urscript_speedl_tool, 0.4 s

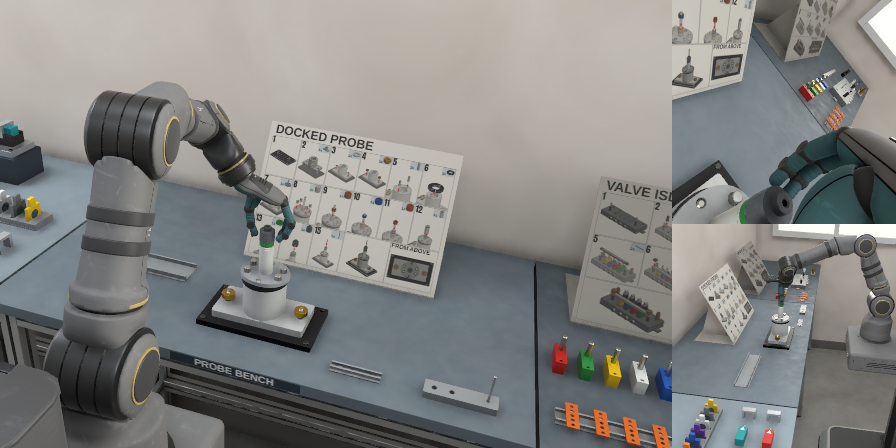R -69 551 949, 0 100 0, 99 0 -10, 32, tips 12 17 104, 20 62 105, 5 62 105. Base. Camera 1592, 5 48 87, 100 -9 0

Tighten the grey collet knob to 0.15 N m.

speedl(in_tool([-0.002, 0.000, 0.000, 0.01, 0.01, -1.87]), a=5)
rq_move(152)
set_thumb([0.000, 0.000, 0.000])
set_index([0.000, 0.000, 0.000])
set_middle([0.000, 0.000, 0.000])
set_base([0.000, 0.000, 0.000])
